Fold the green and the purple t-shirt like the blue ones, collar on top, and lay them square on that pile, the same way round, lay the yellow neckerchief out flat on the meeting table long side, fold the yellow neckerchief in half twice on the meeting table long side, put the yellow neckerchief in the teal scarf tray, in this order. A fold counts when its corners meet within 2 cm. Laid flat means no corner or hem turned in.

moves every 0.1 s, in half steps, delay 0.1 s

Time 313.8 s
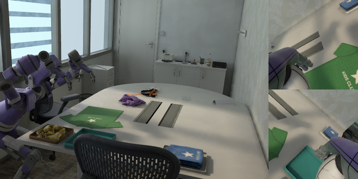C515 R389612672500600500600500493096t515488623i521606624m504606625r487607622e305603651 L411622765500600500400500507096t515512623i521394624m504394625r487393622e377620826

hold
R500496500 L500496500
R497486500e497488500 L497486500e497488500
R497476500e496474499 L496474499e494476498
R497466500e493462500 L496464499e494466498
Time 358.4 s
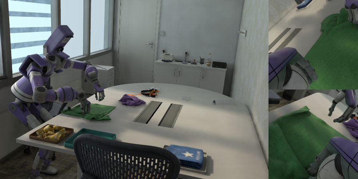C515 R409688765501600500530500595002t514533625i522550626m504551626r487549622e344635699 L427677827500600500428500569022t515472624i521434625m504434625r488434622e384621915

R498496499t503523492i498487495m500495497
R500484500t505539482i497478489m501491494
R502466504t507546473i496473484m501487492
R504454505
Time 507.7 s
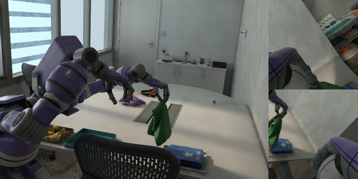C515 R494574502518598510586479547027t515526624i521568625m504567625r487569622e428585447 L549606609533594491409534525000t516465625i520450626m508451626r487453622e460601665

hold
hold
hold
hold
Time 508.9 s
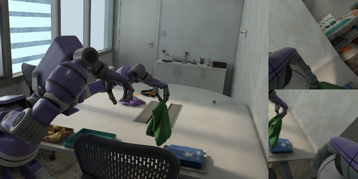C515 R494574502518598510586479547027t515526624i521568625m504567625r487569622e428585447 L549606609533594491409534525000t516465625i520450626m508451626r487453622e460601665

hold
hold
hold
hold
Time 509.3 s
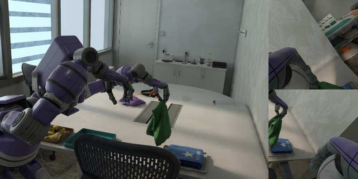C515 R494574502518598510586479547027t515526624i521568625m504567625r487569622e428585447 L549606609533594491409534525000t516465625i520450626m508451626r487453622e460601665

hold
hold
hold
hold
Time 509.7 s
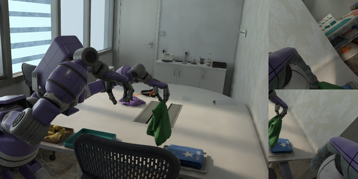C515 R494574502518598510586479547027t515526624i521568625m504567625r487569622e428585447 L549606609533594491409534525000t516465625i520450626m508451626r487453622e460601665

hold
hold
hold
hold
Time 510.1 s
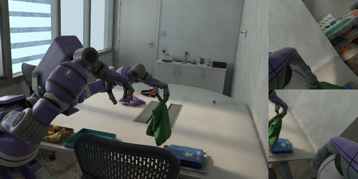C515 R494574502518598510586479547027t515526624i521568625m504567625r487569622e428585447 L549606609533594491409534525000t516465625i520450626m508451626r487453622e460601665

hold
hold
hold
hold
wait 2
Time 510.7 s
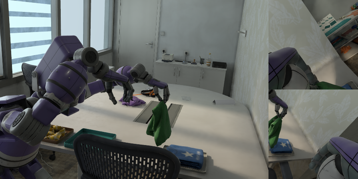C515 R494574502518598510586479547027t515526624i521568625m504567625r487569622e428585447 L549606609533594491409534525000t516465625i520450626m508451626r487453622e460601665

hold
L501498498
L501494488500502500500
L500488476
L501484461500504500500
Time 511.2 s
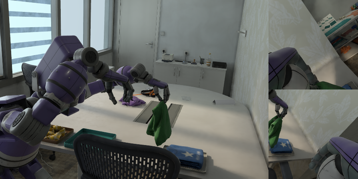C515 R494574502518598510586479547027t515526624i521568625m504567625r487569622e428585447 L549605608533594491409534526000t516465625i520450626m508451626r487453622e461601664

L501478454500504500500
L503476451500504500500e538496473
L503478451500504500500e536494474
L503476451500504500500e537496472
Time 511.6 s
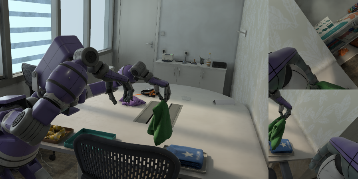C515 R494574502518598510586479547027t515526624i521568625m504567625r487569622e427584447 L549602600533594490410534528000t516465625i520450626m508451626r487453622e468601660

L502478452500504500500e536494469
L502482460
L502488470500502500500
L500494486500502500500
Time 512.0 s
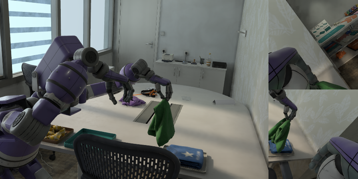C515 R494574502518598510586479547027t515526624i521568625m504567625r487569622e428585447 L550596588532594489411534530000t516465625i520450626m508451626r487453622e476600653

L501496496
hold
hold
hold
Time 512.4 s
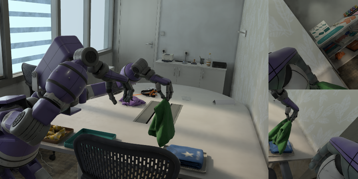C515 R494574502518598510586479547027t515526624i521568625m504567625r487569622e428585447 L550596586532594489411534531000t516465625i520450626m508451626r487453622e477600652

hold
B495499501
B486498504
B474497507
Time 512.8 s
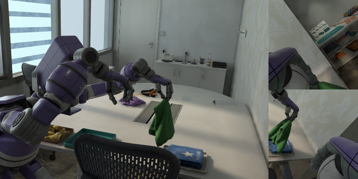C515 R494575502518598510586479547027t515526624i521568625m504567625r487569622e427585448 L550596587532594489411534531000t516465625i520450626m508451626r487453622e476600652

B462495510
B453494512
B445493514
B440492515
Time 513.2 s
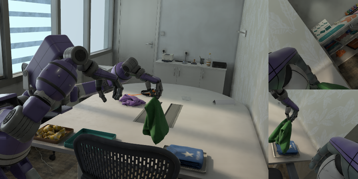C515 R480575509518598511584479549027t515526624i521568625m504567625r487569622e415585453 L534596595532594490410534528000t516465625i520450626m508451626r487453622e459600659

B437491516
B437491517
B437491517
B441492516
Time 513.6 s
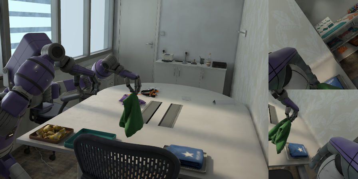C515 R456574521517598511582479554027t515526624i521568625m504567625r487569622e394585462 L505595610533594491409534524000t516465625i520450626m508451626r487453622e428600669

B449493513
B456494511
B466495509
B476497507
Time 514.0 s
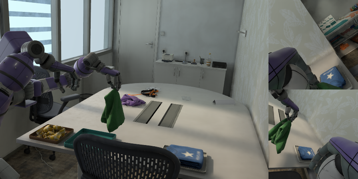C515 R434574530517598512580479557027t515526624i521568625m504567625r487569622e375585468 L480595621533594493408534520000t516465625i520450626m508451626r487453622e400600677

B489499503
hold
hold
hold
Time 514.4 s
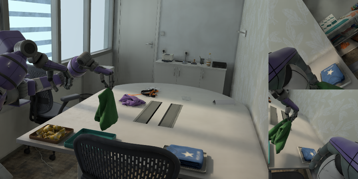C515 R428574533517598512579479558027t515526624i521568625m504567625r487569622e370585470 L472595624534594493408534519000t516465625i520450626m508451626r487453622e392600679

hold
hold
hold
hold
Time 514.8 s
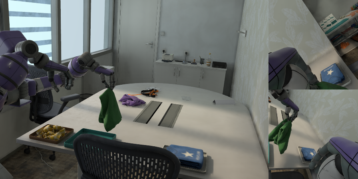C515 R429574533517598512579479558027t515526624i521568625m504567625r487569622e371585470 L473595624533594493408534519000t516465625i520450626m508451626r487453622e393600679

hold
hold
hold
hold
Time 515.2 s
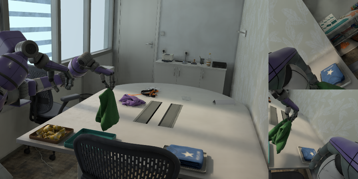C515 R429574533517598512579479558027t515526624i521568625m504567625r487569622e370585470 L473596624533594493408534519000t516465625i520450626m508451626r487453622e393600679

hold
hold
hold
hold
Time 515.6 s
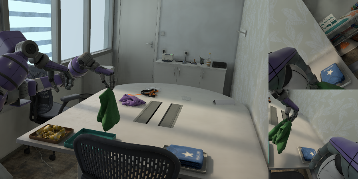C515 R429574533517598512579479558027t515526624i521568625m504567625r487569622e370585470 L473596624533594493408534519000t516465625i520450626m508451626r487453622e393600679

hold
hold
B493500500
B479501500
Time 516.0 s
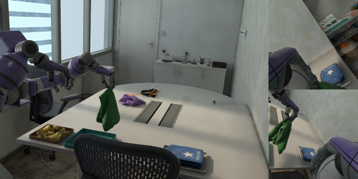C515 R429574533517598512579479558027t515526624i521568625m504567625r487569622e370585470 L473596624533594493408534519000t516465625i520450626m508451626r487453622e393600679

B464502500
B453502500
B445502500
B444502500
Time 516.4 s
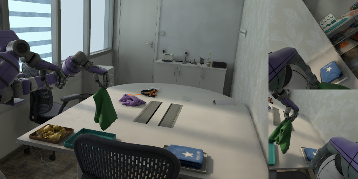C515 R416574537517598512579479558027t515526624i521568625m504567625r487569622e357585474 L461596628533594493408534519000t516465625i520450625m508451626r487453622e380600683

B447502500
B455501500
B467501499
B483501499
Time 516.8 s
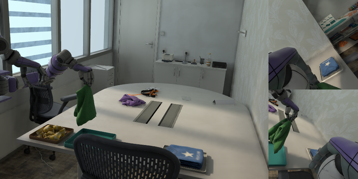C515 R395574543517598512579479558027t515526624i521568625m504567625r487569622e335585481 L440595635533594493408534519000t516465625i520450625m508451626r487453622e357600690

B494502500
B495506500
B489513500
B481520500
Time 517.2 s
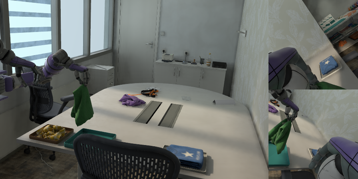C515 R389574545517598512579479558027t515526624i521568625m504567625r487569622e330585484 L434596637533594493408534519000t516465625i520450626m508451626r487453622e353600693

B475526500
B470531499
B467533499
B467533499
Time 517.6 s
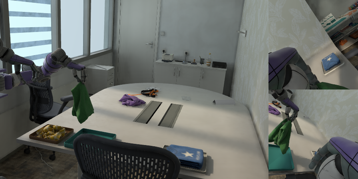C515 R382574559517598512579479558027t515526624i521568625m504567625r487569622e323585497 L427596650533594493408534519000t516465625i520450625m508451626r487453622e346600705

B468533500
B471530500
B474526499
B479521499
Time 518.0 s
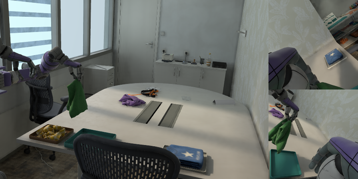C515 R372574577517598512579479558027t515526624i521568625m504567625r487569622e314585514 L417595668533594493408534519000t516465625i520450625m508451626r487453622e337600723

B485515500
B492509500
hold
B501501500
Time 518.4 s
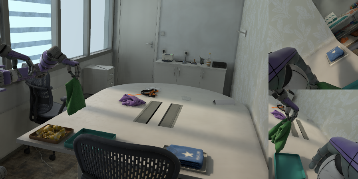C515 R367574586517598512579479557027t515526624i521568625m504567625r487569622e309585523 L412595677533594493408534519000t516465625i520450625m508451626r487453622e332600732

B501503500
B500506500
B499508500
B499510500
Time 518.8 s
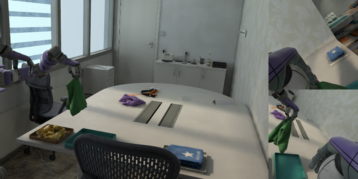C515 R368574585517598512579479557027t515526624i521568625m504567625r487569622e309585524 L413596676533594493408534520000t516465625i520450625m508451626r487453622e333600733

B500513500
B500515500
B500516500
B500518500
